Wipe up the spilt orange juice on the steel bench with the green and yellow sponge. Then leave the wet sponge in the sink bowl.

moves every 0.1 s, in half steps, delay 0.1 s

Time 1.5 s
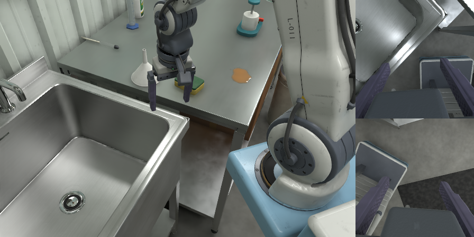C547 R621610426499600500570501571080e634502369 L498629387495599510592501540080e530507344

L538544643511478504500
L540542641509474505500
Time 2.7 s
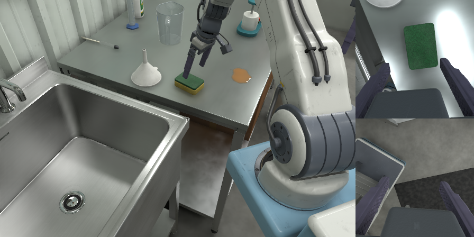C547 R624610427500600500569500572080e636502369 L517649450481597516564500577080e539537386

hold
hold
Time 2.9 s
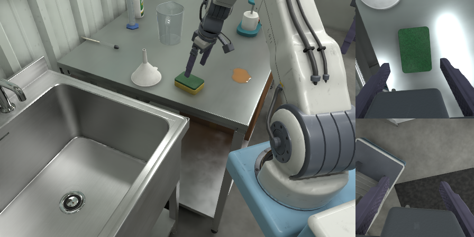C547 R624610427500600500569500572080e636502369 L518650452480597516562500578080e540539388

R500500500500498500500 L500500500500500500500
hold
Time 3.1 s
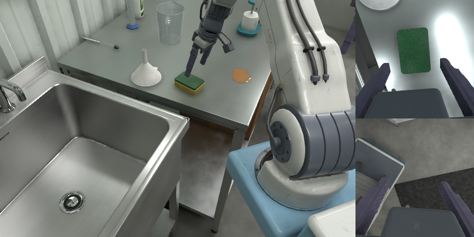C547 R624610427500600500569500572080e636502369 L518650453480597516562500578080e540540388

hold
hold
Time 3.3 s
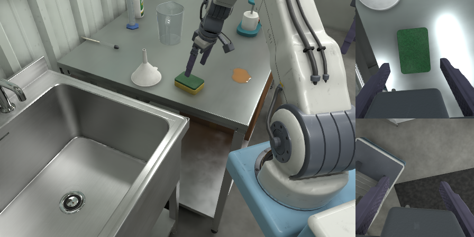C547 R624610427500600500569500573080e636502369 L518650453480597516562500578080e540540388

L496514501
L491530505
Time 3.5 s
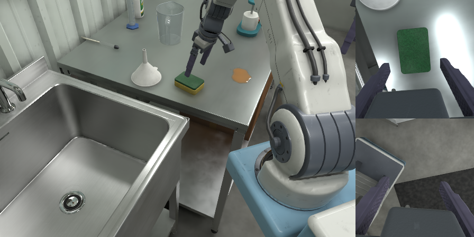C547 R624610427500600500569500573080e636502369 L518650453480597516562500578080e540540388

L488550507
L485560510
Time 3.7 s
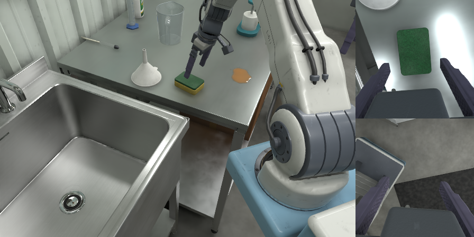C547 R624610427500600500569500573080e636502369 L517652453480597516562500578080e540541388

L485566513
L485566513
